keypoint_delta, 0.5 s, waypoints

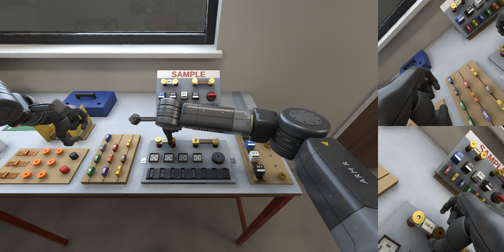R -72 456 425, 0 100 0, -8 1 100, 37, tips 15 11 124, 15 83 125, 6 43 74, -10 40 66, -21 39 60. L -331 348 329, 0 100 0, -1 0 -100, 19, tips 17 -23 107, 17 -71 108, 6 -43 74, -10 -40 66, -21 -39 60. Base. Head 0 40. Camera 511, 0 68 73, 100 0 0

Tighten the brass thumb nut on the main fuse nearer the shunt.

R508500484519500510480500489t500501500i499491500m500500500r500500500l500500500 L500500500501500504501500495t500500500i500501500m500500499r500500500l500500500 B500500500
